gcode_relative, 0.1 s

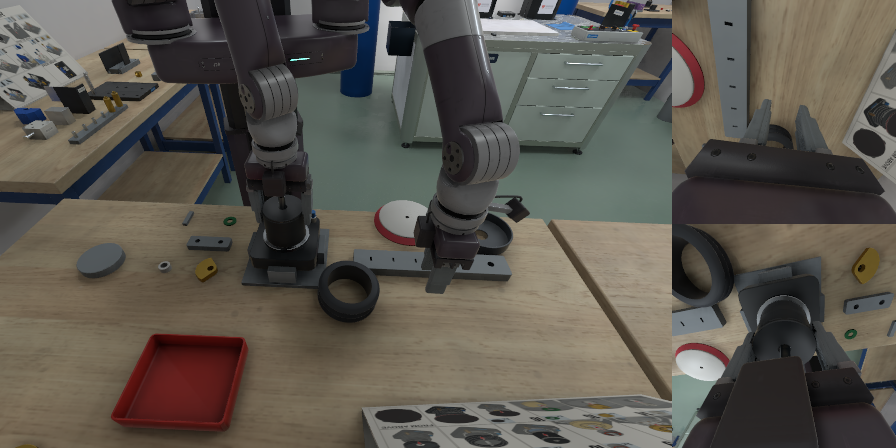R 411 -27 117, -1 0 -100, -34 -94 1, 77. L 601 182 95, 0 0 -100, 93 -35 0, 36. Base. Camera 851 -71 499, -69 23 -68, 30 95 2

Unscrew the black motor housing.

T1 G91 G1 X-0.2 Y0.0 Z0.6 A0.0 B0.0 C0.0 S67.4
